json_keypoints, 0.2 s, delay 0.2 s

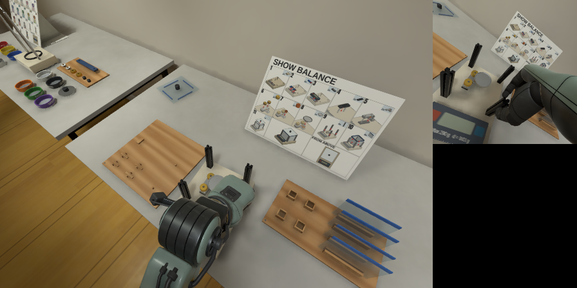R 473 218 134, 0 3 -100, 96 28 1, 16, tips 19 32 148, 21 81 150, 8 53 89, -13 49 79. Base. Camera 347 68 661, 34 50 -79, 80 -60 -3
{"arm": {"points": [472.4, 215.0, 253.6, 455.1, 213.0, 133.5, 489.9, 223.3, 133.8], "thumb": [19.4, 31.5, 148.3], "index": [20.5, 81.0, 150.0], "middle": [8.1, 52.9, 88.9], "ring": [-13.3, 48.6, 79.5]}, "base": [0.0, 0.0, 0.000]}

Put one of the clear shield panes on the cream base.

{"arm": {"points": [472.3, 215.0, 271.4, 454.9, 213.0, 151.3, 490.0, 223.3, 151.6], "thumb": [19.7, 32.1, 148.4], "index": [20.4, 80.8, 149.9], "middle": [8.0, 53.2, 88.7], "ring": [-13.3, 48.7, 79.1]}, "base": [0.1, 0.0, 0.000]}
